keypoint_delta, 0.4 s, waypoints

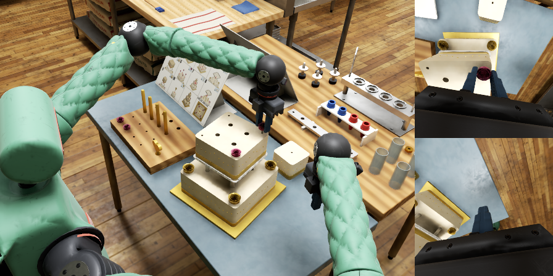R 313 886 728, 0 100 0, 36 0 -93, 0. L 190 839 1016, 0 100 0, 58 0 -81, 29. Base. Camera 1151, 1 66 75, 100 -1 0

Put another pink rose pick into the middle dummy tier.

R500500500 L499518500496500506505500494 B500500500
